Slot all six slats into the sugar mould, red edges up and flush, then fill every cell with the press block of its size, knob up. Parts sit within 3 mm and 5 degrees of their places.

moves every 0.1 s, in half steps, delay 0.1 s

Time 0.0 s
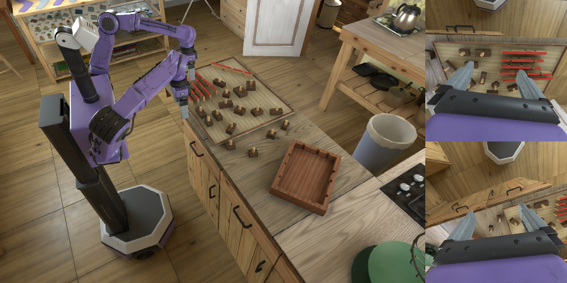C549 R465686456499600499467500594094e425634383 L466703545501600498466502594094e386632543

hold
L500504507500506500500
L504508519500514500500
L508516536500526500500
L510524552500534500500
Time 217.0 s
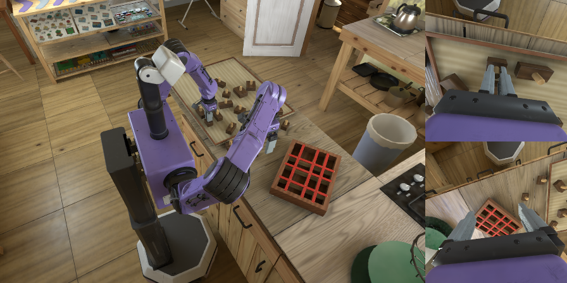C549 R543686410499600499462500593094e506634336 L492755513501600498452502588013e464631474

Le479492530
Le467488550
Le460488561
Le459490563
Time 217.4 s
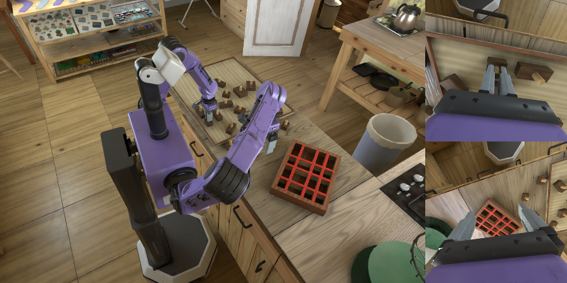C549 R543686410499600500462500593094e506634336 L492755513501600498452502588013e462630478

Le461494562
Le461498562
Le460502561
Le460506561
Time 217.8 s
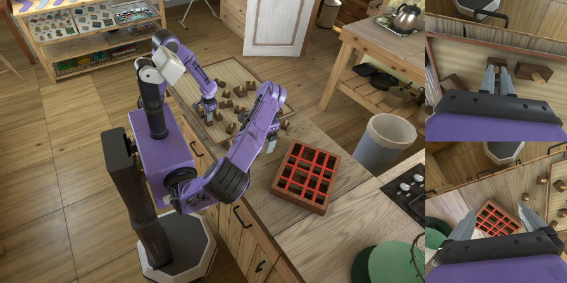C549 R543686410499600500462500593094e506634336 L492755513501600498452502588013e455629489

Le459508563
Le458512565
Le457516567
Le454522570
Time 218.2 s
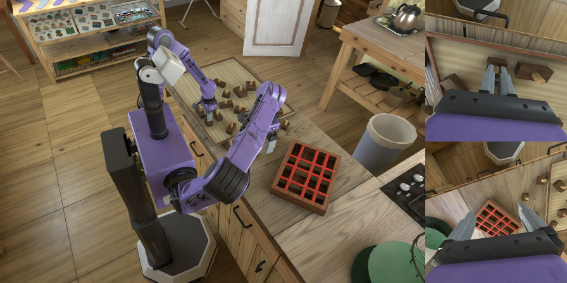C549 R543686410499600500462500593094e506634336 L492755513501600498452502588013e448630500

Le451530572
Le449538576
Le447546577
Le446554580
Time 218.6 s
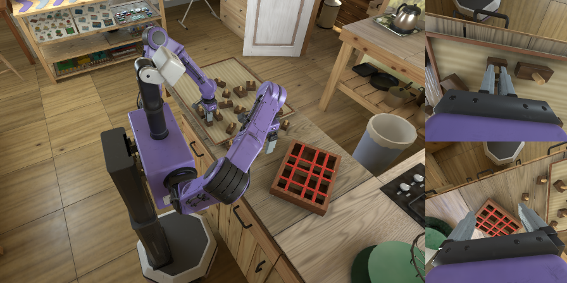C549 R543686410499600500462500593094e506634336 L492755513501600498452502588013e440635512

Le446564580
Le446576580
Le447586577
Le448596572
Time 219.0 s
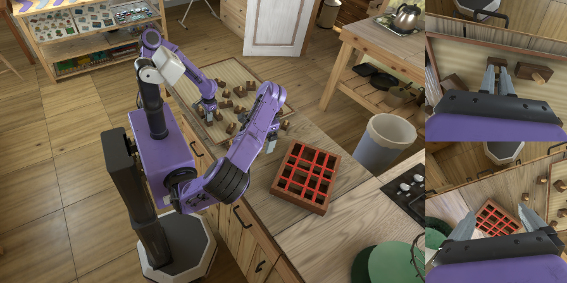C549 R543686410499600500462500593094e506634336 L492755513501600498452502588013e430646526

L500492500e455588557
L500470497e458568537
L500440497e450584536
L500410497e452604536
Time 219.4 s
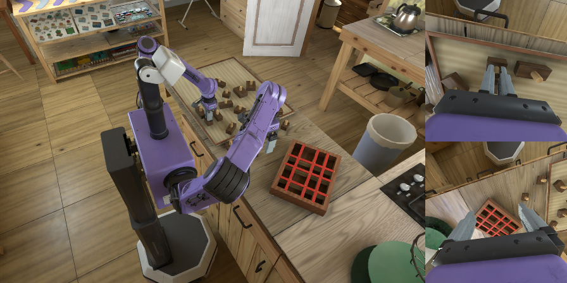C549 R543686410499600499462500593094e506634336 L492752513502600498452503587013e422661537

L509396499500502500500e474584529
L533404494500508500500e520516510
L563428482500516503500e568456496
L595460464500524503500e606426483
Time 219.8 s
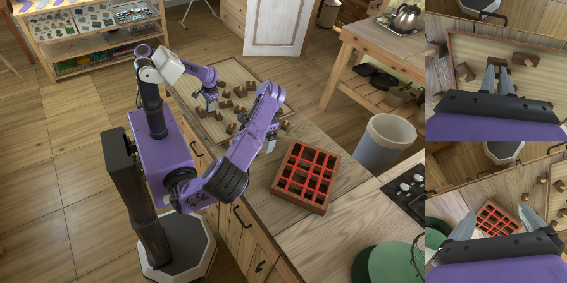C549 R542686411499600499462500593094e506634336 L494736513502600498454502589013e417674542

L615484455498528501500e626430474
L624496451499530498500e632444468
L624500453498530497500
L622502455498530497500
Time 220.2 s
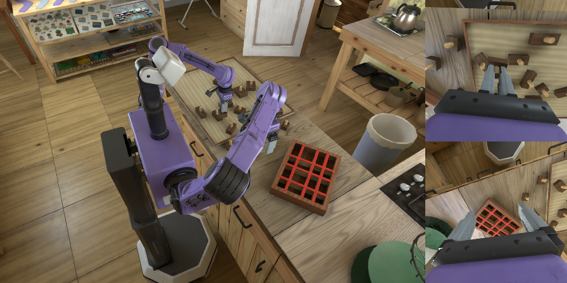C549 R543686410499600500462500593094e506634336 L513732506500600499468501595013e437661538

L621502456498530497500
L622502455499530498500e617500454
L624500453499530498500e613512449
L621502453500530497500e608520445
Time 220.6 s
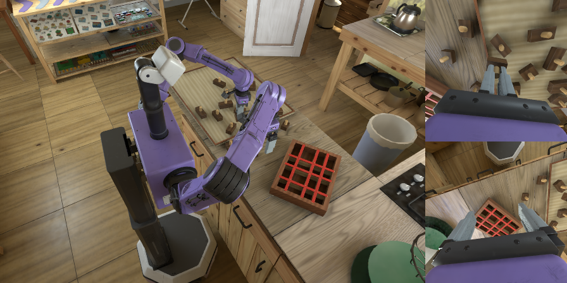C549 R543686410499600499462500593094e506634336 L534732499499600498485502599013e458658530

L621502453500530497500e604526438
L621502453500530497500
L623502452499530498500
L624502453499530498500
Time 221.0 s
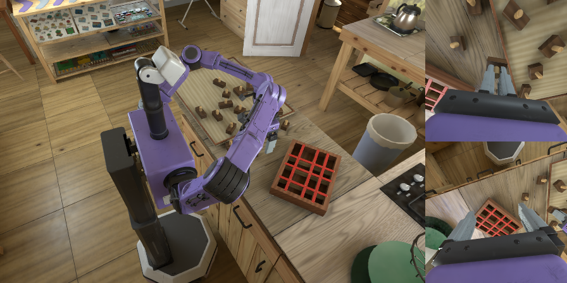C549 R543686410499600499462500593094e506634336 L554732492499600498502502600013e477662519

L615502458500528497500
L594502467500524497500
L566500475499518496500
L537500486
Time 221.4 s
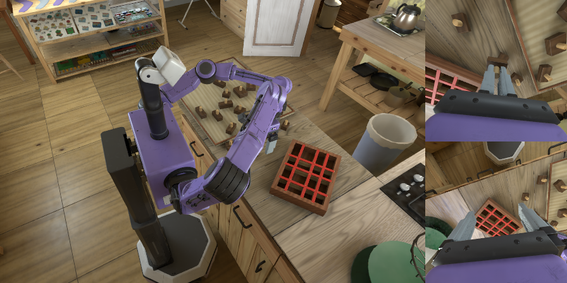C549 R543686410499600499462500593094e506634336 L573732486499600498518502598013e492671504

hold
hold
hold
hold
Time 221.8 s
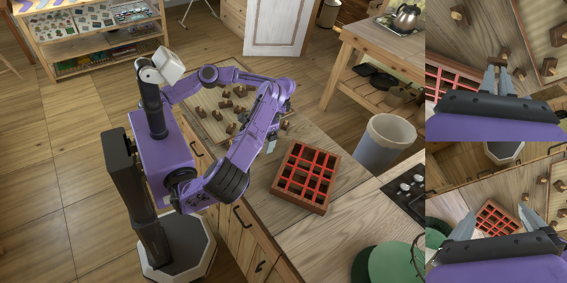C549 R543686410499600499462500593094e506634336 L576732485500600497521503598013e495674499

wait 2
B500500493
B500500477
L500500497 B500500458
R501500494 B500500443
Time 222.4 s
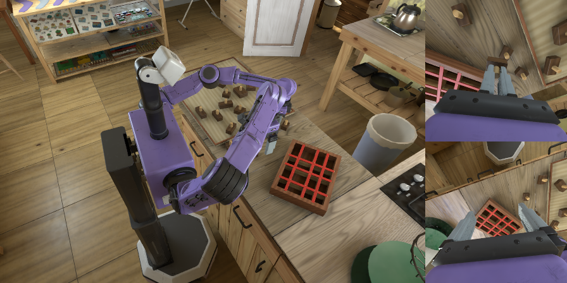C549 R543686408499600499465500594094e504634334 L578733482500600497523503597013e498674498

R501500492 L501498492 B500500435
B500500434
L499498498 B500500440
L498500501500500500500 B500500452
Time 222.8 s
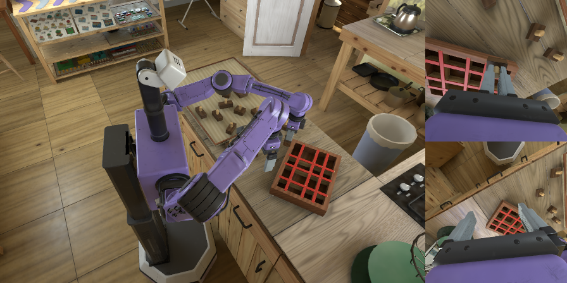C549 R541686389499600500482500598094e490634324 L588732455499600498540502592013e512674485

L498500504 B500500468
L499500506
R501500504 L500500507
hold
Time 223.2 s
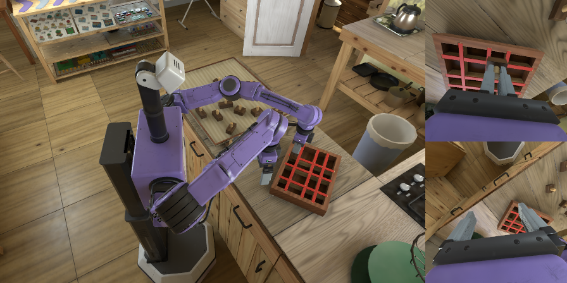C549 R538686378499600500492500600094e481634319 L592732439499600498549502587013e519674477

hold
hold
hold
L502516499
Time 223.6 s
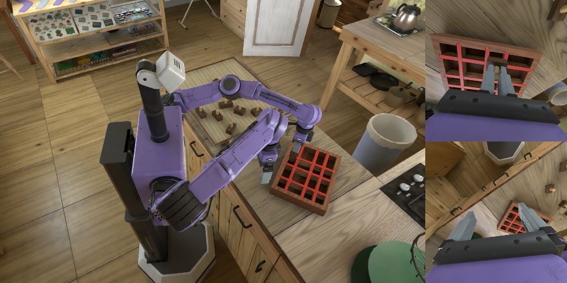C549 R538686380499600500491500600094e481634319 L592732441499600498549503587013e519674478

L503532500
L504546502
L503546500500498500500
L502532499
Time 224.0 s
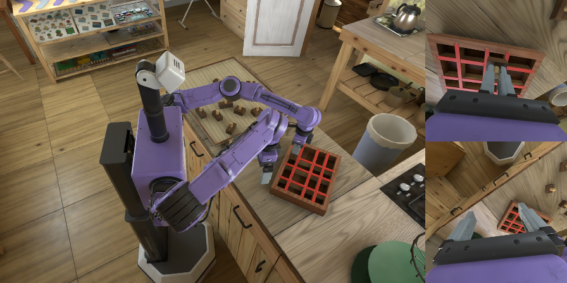C549 R538686379499600500491500600094e481634319 L592737441499600498549503587013e520675478

hold
L500504500
hold
hold
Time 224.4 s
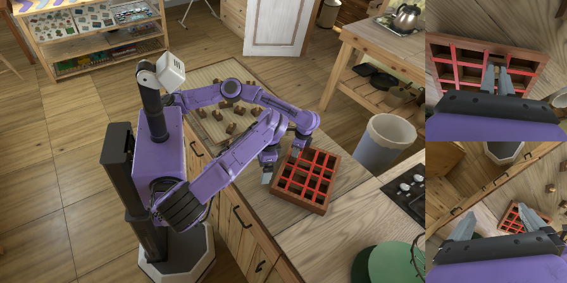C549 R538686379499600500491500600094e481634319 L592741441499600498548502588013e520677478

hold
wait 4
L500500500
L498504501
L498506501
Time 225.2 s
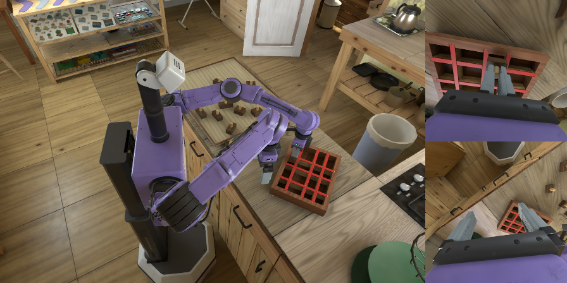C549 R538686379499600500491500600094e481634319 L592741441499600498548503588013e520677478

L497510502
L497510502
L498512501
L497512500
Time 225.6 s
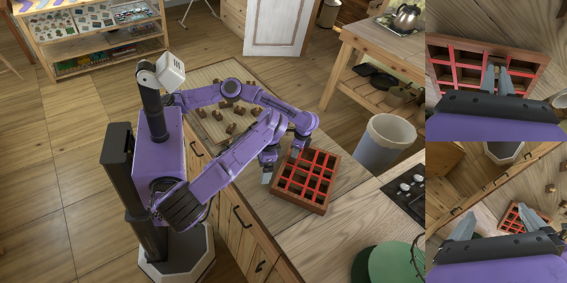C549 R538686379499600500491500600094e481634319 L592743441499600498548503588013e520677478

L499510498
L499508498
L500506500
hold
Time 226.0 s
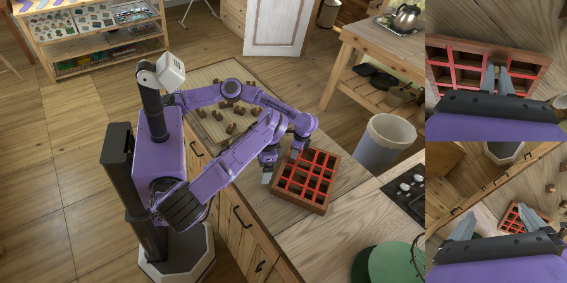C549 R538686379499600500491500600094e481634319 L592744441499600498548502588013e520678479

hold
L500500500
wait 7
L500504500
L500508500
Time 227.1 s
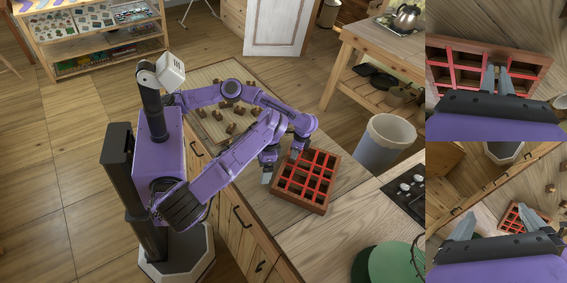C549 R538686379499600500491500600094e481634319 L592745441499600498548503588013e520678478

L498516501
L498518501
L498520501
L498520501
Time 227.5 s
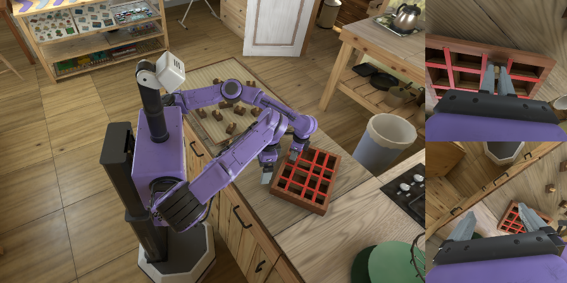C549 R538686379499600500491500600094e481634319 L592748441499600498548503588013e520679479

L498522501
L498522501
L498518501
L500514500
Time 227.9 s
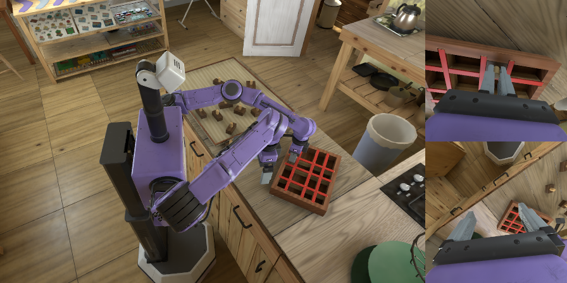C549 R538686379499600500491500600094e481634319 L592751441499600498548503588013e521680479

hold
hold
hold
L498500501500500500520
hold
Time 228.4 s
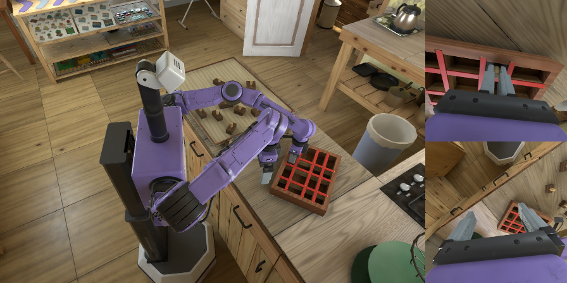C549 R538686379499600500491500600094e481634319 L592753441499600498548503588013e521681479

hold
hold
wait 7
L500476500
L497454502500502500500e496482508
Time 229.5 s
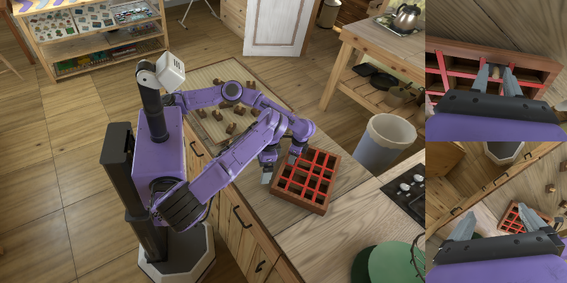C549 R538686379499600500491500600094e481634319 L592753441499600498548503588033e521681479

L480430510500508500500e486462532
L455428520500514500500
L426444533500524500500
L403470542500530500500
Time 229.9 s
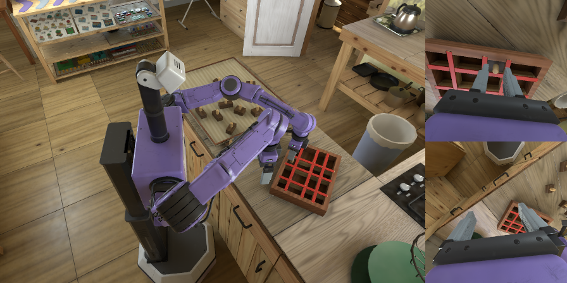C549 R538686379499600500491500600094e481634319 L589743443499600498551502586033e519675483

L387490548501534502500e446456610
L383498549500536503500
L383500549500536503500
L383500549500536503500
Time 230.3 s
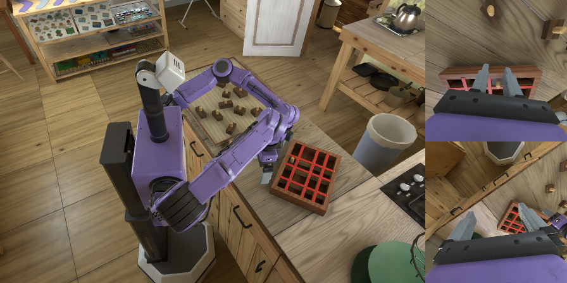C549 R538686379499600500491500600094e481634319 L572739451499600498566502575033e510666502

L381500550501536502500e430496592
L381500550501536502500e425504588
L381500550501536502500e423512585
L383502549500536503500e418518578
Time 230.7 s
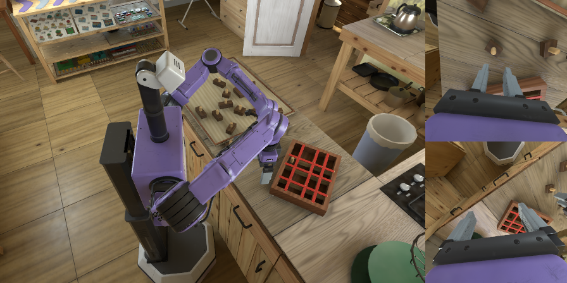C549 R538686379499600500491500600094e481634319 L552739460499600499581501559033e498665518

L383502549501536504500e414524576
L384506548501536504500e412534570
L396524544501532502500e421544561
L415546539501526502500e436552551
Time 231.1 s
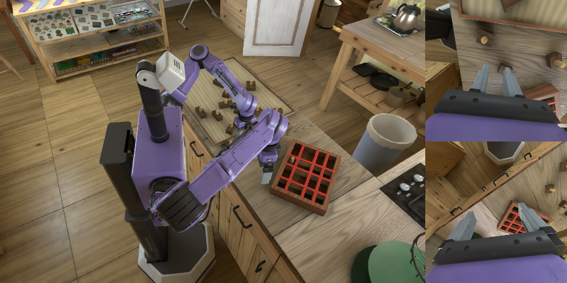C549 R538686379499600500491500600094e481634319 L533739468499600499591502541033e483669532

L446560524501516502500
L474560511
L491540501
L497520500501502502500
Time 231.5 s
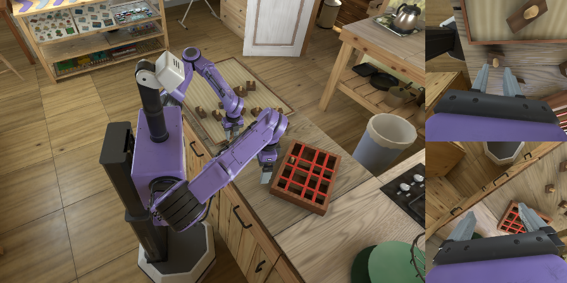C549 R538686380499600500491500600094e481634319 L522748474498600499595502530033e475676539

hold
hold
hold
hold
